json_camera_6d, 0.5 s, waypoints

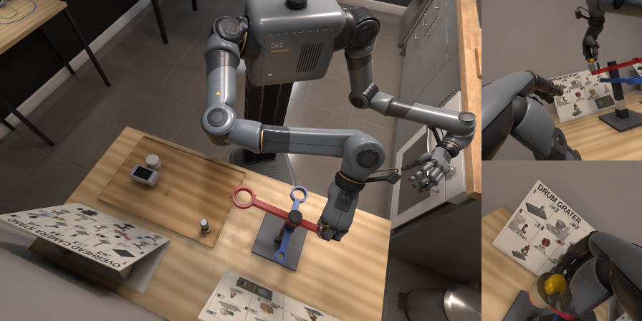R 237 171 665, -3 51 86, -38 79 -48, 23, tips 15 26 123, 25 68 124, 6 63 124, -14 42 57. L 581 48 869, -70 56 44, 29 -33 90, 96, tips 17 13 122, 29 -106 123, 6 -107 125, -18 -107 121. Base. Camera 976, 1 -51 -86
{"right": {"position": [0.237, 0.171, 0.665], "rotation": [0.923, 0.345, -0.171, -0.384, 0.788, -0.481], "gripper": 0.023, "thumb": [0.015, 0.026, 0.123], "index": [0.025, 0.068, 0.124], "middle": [0.006, 0.063, 0.124], "ring": [-0.014, 0.042, 0.057]}, "left": {"position": [0.581, 0.048, 0.869], "rotation": [-0.647, -0.760, -0.065, 0.294, -0.328, 0.898], "gripper": 0.096, "thumb": [0.017, 0.013, 0.122], "index": [0.029, -0.106, 0.123], "middle": [0.006, -0.107, 0.125], "ring": [-0.018, -0.107, 0.121]}, "base": [0.000, 0.000, 0.000]}

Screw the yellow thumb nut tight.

{"right": {"position": [0.237, 0.173, 0.664], "rotation": [0.899, -0.369, 0.235, 0.437, 0.784, -0.441], "gripper": 0.045, "thumb": [0.017, 0.015, 0.123], "index": [0.027, 0.077, 0.124], "middle": [0.006, 0.079, 0.124], "ring": [-0.014, 0.041, 0.062]}, "left": {"position": [0.581, 0.048, 0.869], "rotation": [-0.647, -0.760, -0.065, 0.294, -0.327, 0.898], "gripper": 0.096, "thumb": [0.017, 0.013, 0.122], "index": [0.029, -0.106, 0.123], "middle": [0.006, -0.107, 0.125], "ring": [-0.018, -0.107, 0.121]}, "base": [0.000, 0.000, 0.001]}
